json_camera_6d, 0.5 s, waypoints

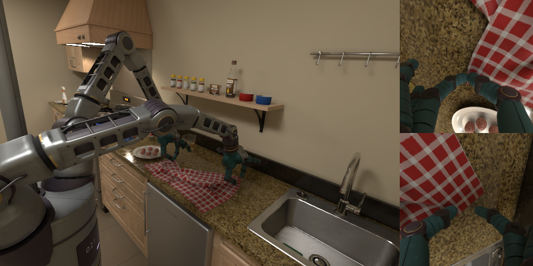R 231 269 1259, 25 79 55, 69 -55 47, 42, tips 0 -36 232, 37 164 207, 0 34 234, -37 164 207. L -190 169 1487, 16 85 50, -70 46 -56, 0, tips 0 17 232, 37 -124 232, 0 -9 235, -37 -124 232. Camera 669, 7 -95 -31
{"right": {"position": [0.231, 0.269, 1.259], "rotation": [-0.676, -0.266, 0.687, 0.693, -0.547, 0.470], "gripper": 0.042, "thumb": [0.000, -0.036, 0.232], "index": [0.037, 0.164, 0.207], "middle": [0.000, 0.034, 0.234], "ring": [-0.037, 0.164, 0.207]}, "left": {"position": [-0.190, 0.169, 1.487], "rotation": [0.701, 0.263, -0.663, -0.695, 0.456, -0.555], "gripper": 0.000, "thumb": [0.000, 0.017, 0.232], "index": [0.037, -0.124, 0.232], "middle": [0.000, -0.009, 0.235], "ring": [-0.037, -0.124, 0.232]}}

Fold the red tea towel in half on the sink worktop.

{"right": {"position": [0.236, 0.270, 1.263], "rotation": [-0.676, -0.264, 0.688, 0.687, -0.562, 0.460], "gripper": 0.042, "thumb": [0.000, -0.037, 0.232], "index": [0.037, 0.164, 0.207], "middle": [0.000, 0.034, 0.234], "ring": [-0.037, 0.164, 0.207]}, "left": {"position": [-0.190, 0.169, 1.487], "rotation": [0.701, 0.262, -0.663, -0.696, 0.455, -0.556], "gripper": 0.000, "thumb": [0.000, 0.005, 0.227], "index": [0.037, -0.124, 0.232], "middle": [0.000, 0.010, 0.227], "ring": [-0.037, -0.124, 0.232]}}
